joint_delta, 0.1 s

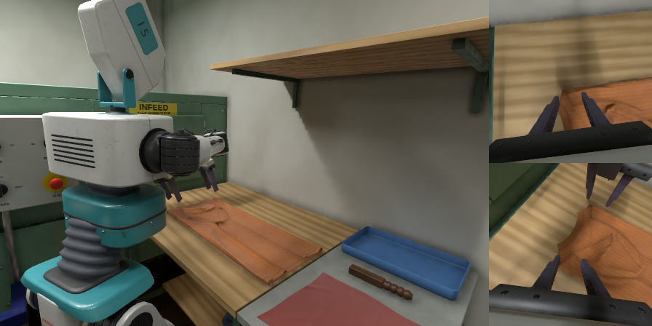R joints 88 -13 -101 86 -118 87 -76, 433 132 839, 45 -4 -89, -2 -100 3, 52. L joints 89 16 -101 63 -91 61 28, 645 63 841, 28 -18 -94, -36 -93 7, 56. Torso joints 316. Base. Camera -438 -658 1257, 88 43 -21, 45 -89 3

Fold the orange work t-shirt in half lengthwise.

R492491490481496493494500 L490496498491497492496500 B500500500
